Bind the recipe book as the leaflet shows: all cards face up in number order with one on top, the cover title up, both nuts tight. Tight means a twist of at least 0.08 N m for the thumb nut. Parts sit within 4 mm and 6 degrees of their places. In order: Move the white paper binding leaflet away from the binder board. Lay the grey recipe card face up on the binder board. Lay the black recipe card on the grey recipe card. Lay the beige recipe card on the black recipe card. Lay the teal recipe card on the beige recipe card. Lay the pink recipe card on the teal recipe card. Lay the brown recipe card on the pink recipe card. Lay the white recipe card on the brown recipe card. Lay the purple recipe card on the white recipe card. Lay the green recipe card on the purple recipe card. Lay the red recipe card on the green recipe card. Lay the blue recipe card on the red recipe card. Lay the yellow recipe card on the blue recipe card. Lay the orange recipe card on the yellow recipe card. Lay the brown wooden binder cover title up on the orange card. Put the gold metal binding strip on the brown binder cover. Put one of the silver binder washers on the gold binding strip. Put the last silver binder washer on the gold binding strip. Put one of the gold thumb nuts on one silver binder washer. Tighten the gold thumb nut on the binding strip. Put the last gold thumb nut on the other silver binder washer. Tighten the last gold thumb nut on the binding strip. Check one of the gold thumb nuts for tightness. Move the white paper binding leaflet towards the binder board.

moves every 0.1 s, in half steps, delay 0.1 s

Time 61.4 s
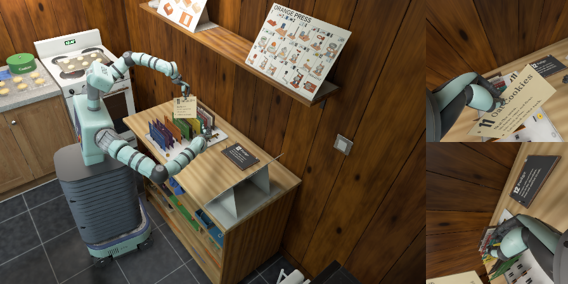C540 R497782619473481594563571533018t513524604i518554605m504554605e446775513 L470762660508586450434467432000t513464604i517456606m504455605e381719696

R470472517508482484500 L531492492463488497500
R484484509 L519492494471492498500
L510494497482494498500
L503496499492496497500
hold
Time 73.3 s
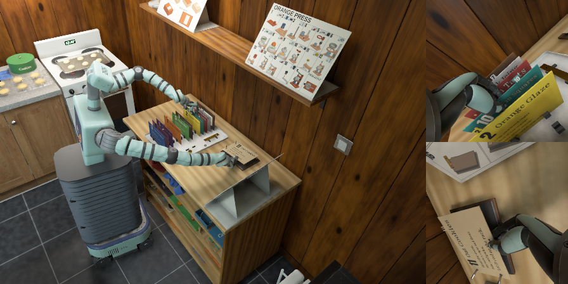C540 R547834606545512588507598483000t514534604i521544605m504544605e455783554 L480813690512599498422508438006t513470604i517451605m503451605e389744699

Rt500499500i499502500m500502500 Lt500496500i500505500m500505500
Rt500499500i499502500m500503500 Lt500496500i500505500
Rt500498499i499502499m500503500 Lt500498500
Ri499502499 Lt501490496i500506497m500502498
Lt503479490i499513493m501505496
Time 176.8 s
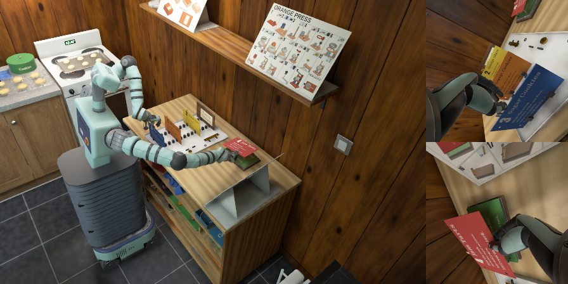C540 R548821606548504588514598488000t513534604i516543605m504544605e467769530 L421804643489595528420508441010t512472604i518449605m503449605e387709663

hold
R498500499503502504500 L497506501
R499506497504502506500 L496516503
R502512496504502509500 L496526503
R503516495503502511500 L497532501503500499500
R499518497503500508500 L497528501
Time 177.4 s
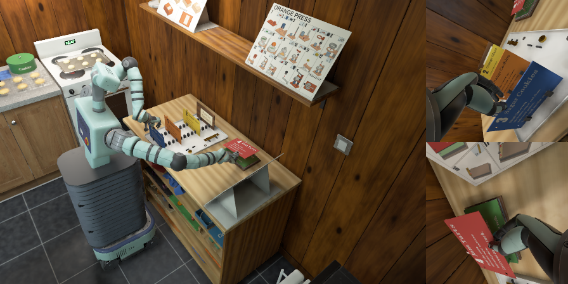C540 R549823605549504587509599490000t513534604i516543605m504544605e467772531 L421808643489595528420508441010t512472604i518449605m503449605e389711662

R496516498 L497518501
R496510500
R496506500 L497500501
hold
hold
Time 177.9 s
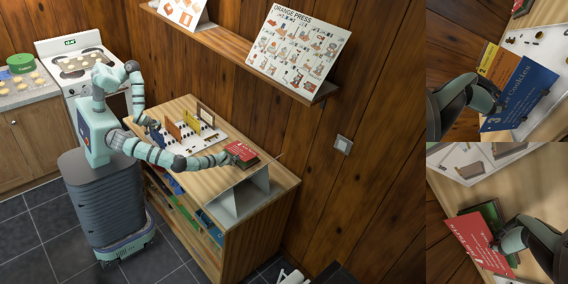C540 R550828604549505587505599491000t513534604i516543605m504544605e467776532 L421813643489595529420509441010t512472604i518449605m503449605e392715660

R497496501
hold
hold
Rm500497499
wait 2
R496500500501502498500
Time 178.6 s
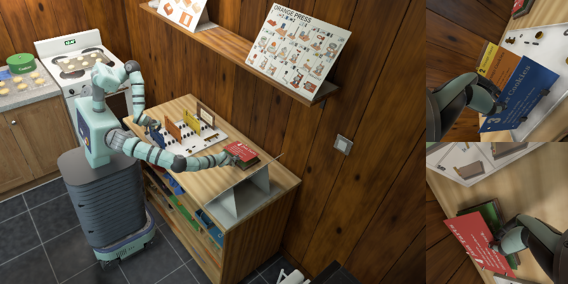C540 R550828604549505587505599491000t513534604i516543605m504544605e467776533 L421813643489595529420509441010t512472604i518449605m503449605e392715660

R496508500502502496500
R496510500505500496500
R496508503t501511496i500492497m500497499 Lt500497500i500503500m500502500
R496504500501500498500t500504499i500497499m500499500 Lt500495500i500505500m500504500
R496500500t500499500i500501500m500501500 Li500505500m500505500
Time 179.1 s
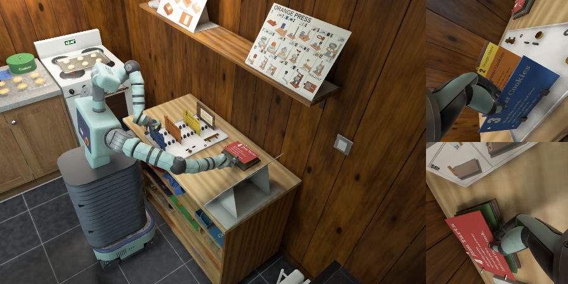C540 R549831604549502587508599493000t513534604i516544605m504543605e466779533 L421813643489595529420509441008t512471605i518450606m503450605e392715660

Ri500501500m500503500 Lt500495500i500506500m500505500
Rt500499499i500502500m500504500 Lt500495500i500506500m500505500
Rt500499500i500503500m500506501 Lt500497500i500503500m500501500
Rt500498500i500503500m500507502 Lt501494498i499504498m500501499
Rt500498500m500508502 Lt502487494i499507496m501502498
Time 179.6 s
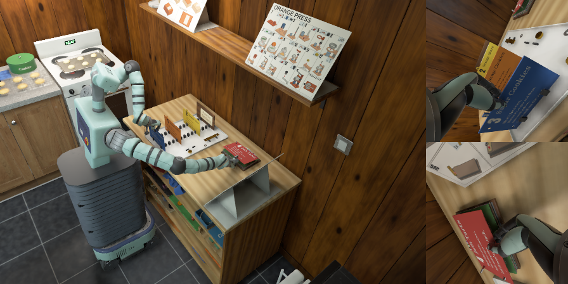C540 R549831604549502587508599493002t513531604i516546605m504543604e466779533 L421813643489595529420509441000t512467605i518455606m503455606e392715660

Rm500509503 Lt502484492i499510494m501504497
Rt500501500m500510503 Lt502485493i499510495
R496500498m500510503 L497496501t502485494i499512495m500506498
R492500489m500511503 L498490499
R486500479m499511503 L498480499
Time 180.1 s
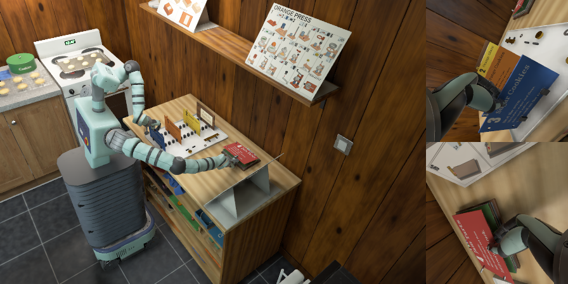C540 R549831604549502587508599493004t513530604i516548605m504545604e466779533 L421813643489595529420509441000t512465604i518455605m504455605e392715660

R486494479m500507502 L498464499t502485494e486482520
R486482484t500498500i500503500m500500499 L496446500e477472524
R483462485t500494500i500506500m500500499 L496424503e462456521
R480442481501498498500i501506500 L496404503
R472424488502494492500 L496390500
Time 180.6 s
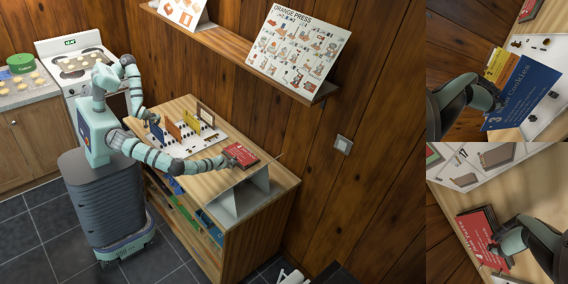C540 R546828599550502587508599493011t513529604i516551605m504554606e465775526 L421801643489595529420509441000t513466604i519456605m504456605e386707663

R461412502505488487500 L498384499497500501500
R444414521506478479500t500499500 L509390505494498499500
R431420539509470469500 L523404512489496499500e461484541
R419428553513462462500 L545426521479492498500
R410436562515456458500 L564448528468488497500
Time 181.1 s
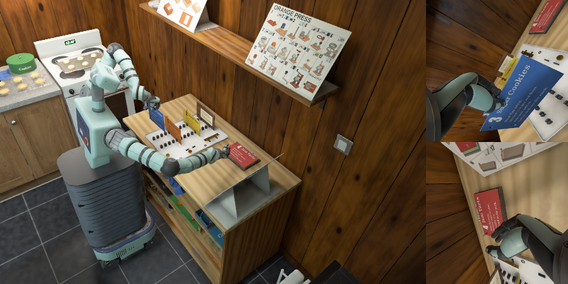C540 R531805603532488594528596502018t513525604i517555606m503555606e460764514 L425770644489597522421505439000t513466604i519457605m504455605e369695671

R406438564517456455500 L581468535460486495500
R407436563517456455500 L591480537455484495500
R406436564517456455500 L594486541454482494500
R407436563517456455500 L594486541452482493500
R415442556515460458500 L594488541450482492500
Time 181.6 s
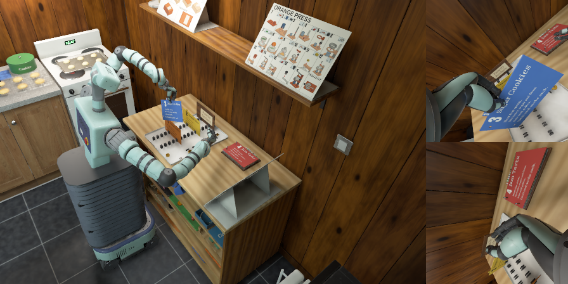C540 R505788620484472595558575532018t513525604i517555606m503555606e456777510 L449763653492598480431480430000t513466604i519456605m504455605e373706686

R429450547514468464500 L592488540453482492500
R449464534510476476500 L583490536457484492500
R466476523505484485500e507516522 L570492527463486493500
R481486511504492493500e505508512 L549496518473490495500
R490492502e502506505 L529496510484494496500t503484494i498509497m500506497
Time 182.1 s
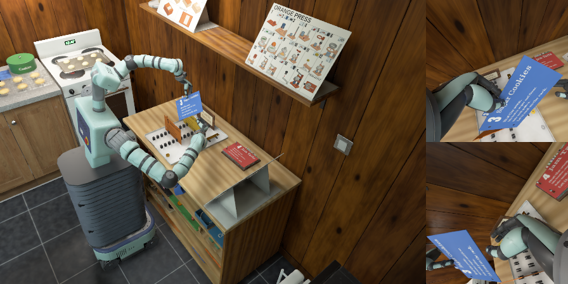C540 R490778630456472585564557552018t513525604i517555606m503555606e456787516 L473760661502582443439456434000t513466604i519456605m504455605e383721690

Re502506505 L512496504493496496500
hold
Li499511495
hold
hold
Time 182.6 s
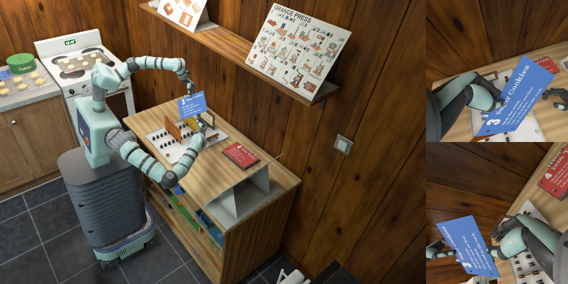C540 R489778630456472585564556552018t513525604i517555606m503555606e457788516 L475760662504579439440453435000t513465604i517456606m503456605e386724689

hold
hold
R498498499
hold
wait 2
R493496514502496501500
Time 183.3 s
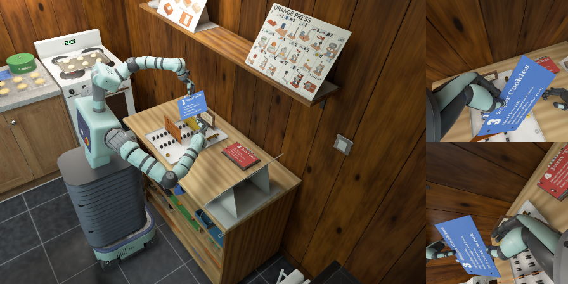C540 R490778629456472585564556552018t513525604i517555606m503555606e456788516 L476760662504579439440453435000t513465604i517456605m503456605e386724689

R490494529504492502500t500502501i500497500m500497500
R487490538505492503500t500502500m500498500
R484488539505494503500t501507498i500494498m500497498 Lt501485494
R485488530t500502499i500498499m500499499
R488490519t500502500i500497500m500497500
